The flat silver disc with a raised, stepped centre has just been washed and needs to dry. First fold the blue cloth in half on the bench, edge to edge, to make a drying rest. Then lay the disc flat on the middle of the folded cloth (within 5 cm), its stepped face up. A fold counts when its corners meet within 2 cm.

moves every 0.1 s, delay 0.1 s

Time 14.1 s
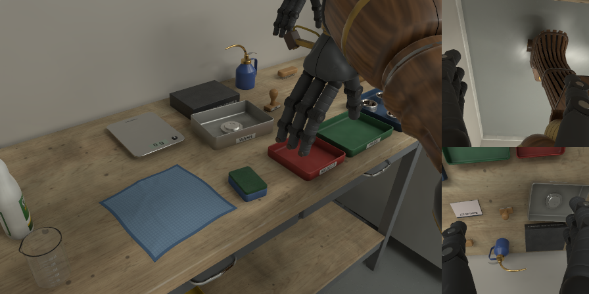C534 R557576512500600500421500439126t500425645i523574647m500574647r477574647e628544471 L542576378500600500580500561126t500576645i523426647m500426647r477426647e552546297

hold
Li500498499r500498499
Li500490495r500490495
Li500486493r500486493
Li500480489r500480489
Li500485491r500485491
Li500487491r500487491
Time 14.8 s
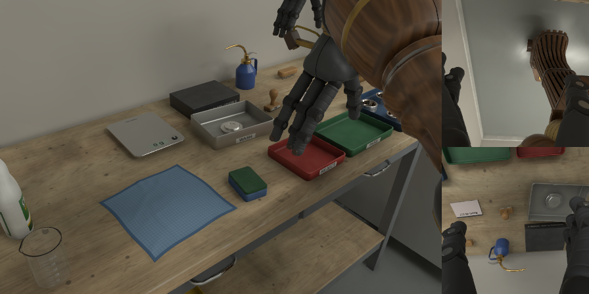C534 R557576512500600500421500439126t500425645i523574647m500574647r477574647e628544471 L542576378500600500580500561126t500576645i523409638m500426647r477409638e552546297

Li500491493r500491493
hold
Li500497497r500497497
R500497500e500498500 L500497500e500498500
R500491500e500492500 L500491500i500499499r500499499e500492500
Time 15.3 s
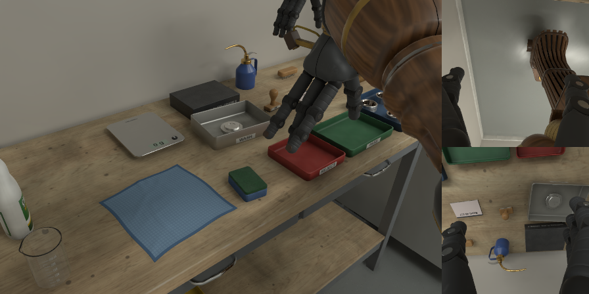C534 R557576512500600500421500439126t500425645i523574647m500574647r477574647e628544471 L542576378500600500580500561126t500576645i523399630m500426647r477399630e552546297

R501484500e500484500 L501484500i500497497r500497497e500485500
R501477500e498487503 L501478500e504475500
R501472500e496491505 L501473500i500497497r500497497e510467499
R500475500e498486503 L501474500i500497497r500497497e506471499
R500478500e499480501 L501477500e501478500
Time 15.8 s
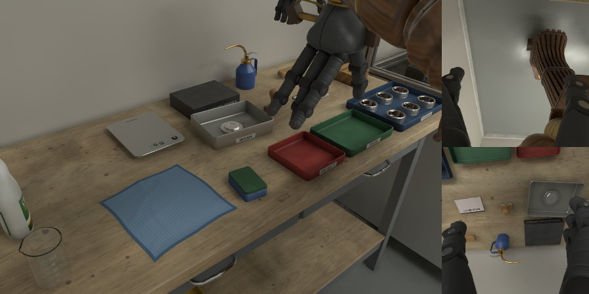C534 R557564512500600500421500439126t500425645i523574647m500574647r477574647e627538472 L542565378500600500579500561126t500576645i523400631m500426647r477400631e554535297

R500478499e500478500 L500478500e500479500
R499478499e500478500 L499479499e500479500
R500478500e500479500 L500479499e500480500
R500482500e501475499 L501482500e495486500
R501488501e504470495 L501489501e489496501
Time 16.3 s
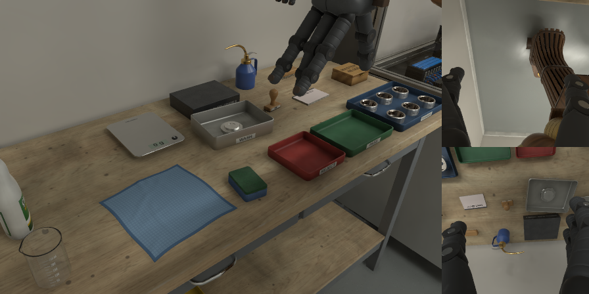C534 R557552512500600500421500439126t500425645i523574647m500574647r477574647e627526473 L542553377500600500580500561126t500576645i523400631m500426647r477400631e554522297

R500496500 L500496500
hold
hold
hold
hold
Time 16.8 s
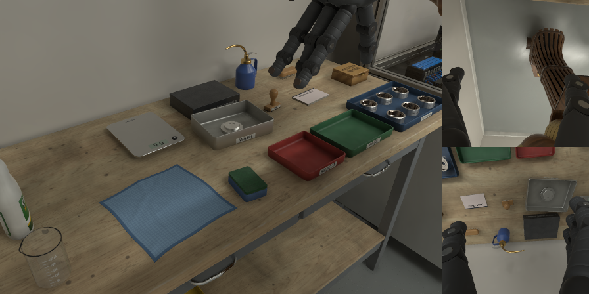C534 R557551512500600500421500439126t500425645i523574647m500574647r477574647e628518471 L542551378500600500580500561126t500576645i523400631m500426647r477400631e552522297

L498500508502496495500t500493500i500498498m500507500r500498498
L493502516505492488500t500488500m500512500
L488504522506488483500t500489500m500512500
L484506526506485481500t500491499m500511499
L483507528507484480500t500493500m500511500
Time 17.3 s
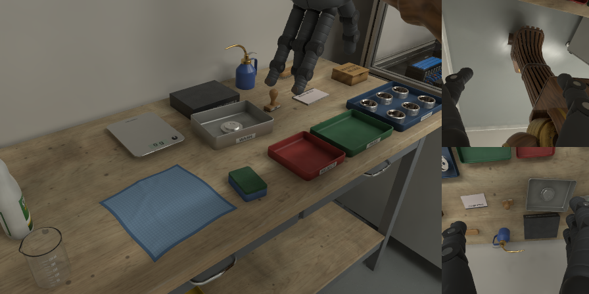C534 R557551512500600500421500439126t500425645i523574647m500574647r477574647e628518471 L539552385519598508568481571108t500565645i523400632m500438647r477400632e547522301

L483507528507483480500t500494500m500511500
L483508527506483481500t500494500m500512500
L482510527506483481500t500493499m500512500
L480512527506482481500t500492499m500512500
L478514526505481481500t500492499m500512500
